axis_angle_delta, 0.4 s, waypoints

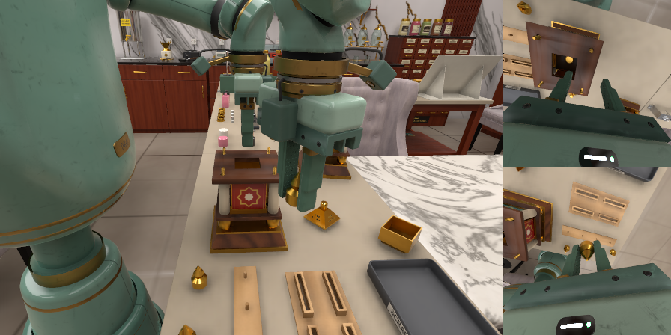R 400 -159 213, -1 0 -100, 47 -88 0, 25. L 354 93 197, 0 0 -100, 1 100 0, 54. Base. Camera 325 -437 386, 7 89 -44, 100 -7 2

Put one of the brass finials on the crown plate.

right position: 0.0 1.5 0.0; rotation: 0.00 0.01 1.00 15.8; gripper: 1.9
left position: 0.1 6.2 2.9; rotation: -0.01 0.04 -1.00 8.8
base: 0.0 0.0 0.0
